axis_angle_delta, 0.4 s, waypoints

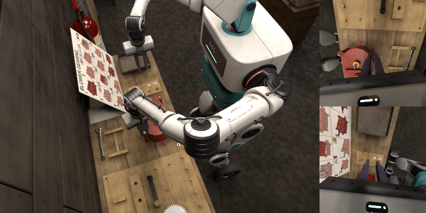R 393 -216 969, 0 0 -100, -100 -3 0, 24. L 469 102 919, 0 1 -100, 98 21 0, 12. Base. Camera 459 559 1824, -8 -52 -85, -96 27 -7

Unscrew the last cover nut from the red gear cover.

right position: 0.0 0.0 0.0
left position: -0.1 0.0 0.0; rotation: -0.38 0.40 -0.84 0.3; gripper: 2.4
base: 0.0 0.0 0.0
